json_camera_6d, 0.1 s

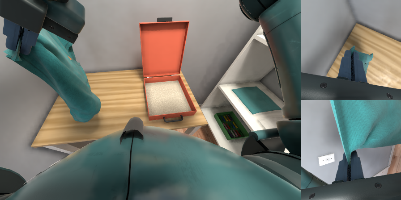R -230 -99 176, -78 40 48, 58 18 79, 3. L -378 -347 288, -52 24 82, 82 -10 56, 3. Base. Camera 534, 0 -60 -80
{"right": {"position": [-0.230, -0.099, 0.176], "rotation": [-0.234, -0.898, 0.373, 0.584, 0.177, 0.792], "gripper": 0.003}, "left": {"position": [-0.378, -0.347, 0.288], "rotation": [-0.220, -0.965, 0.145, 0.823, -0.104, 0.559], "gripper": 0.003}, "base": [0.000, 0.000, 0.000]}

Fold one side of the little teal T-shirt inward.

{"right": {"position": [-0.230, -0.099, 0.176], "rotation": [-0.234, -0.898, 0.373, 0.584, 0.177, 0.792], "gripper": 0.005}, "left": {"position": [-0.378, -0.348, 0.288], "rotation": [-0.219, -0.965, 0.144, 0.823, -0.103, 0.559], "gripper": 0.000}, "base": [0.002, 0.005, 0.000]}
